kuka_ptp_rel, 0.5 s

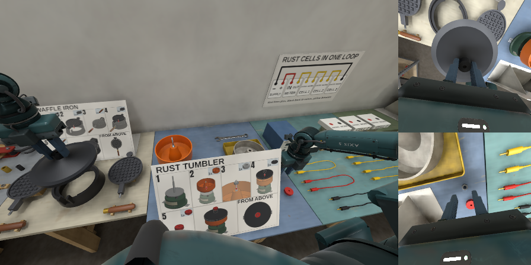R joints 86 83 -118 98 -96 58 23, 356 -478 73, 0 0 -100, -10 -99 0, 34. L joints 118 51 -122 92 -73 80 34, 497 306 289, 1 0 -100, -1 -100 0, 27. Torso joints 460. Base. Head -16 41. Camera 111 -23 616, 73 -21 -66, -27 -96 0

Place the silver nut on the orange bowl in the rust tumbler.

R: PTP_REL {A1 -1.43, A2 -1.21, A3 -0.51, A4 -1.34, A5 0.16, A6 -1.95, A7 0.01}
L: PTP_REL {A1 -0.05, A2 -0.08, A3 0.01, A4 -0.11, A5 0.03, A6 0.00, A7 -0.03}
L: GRIP(1.4)
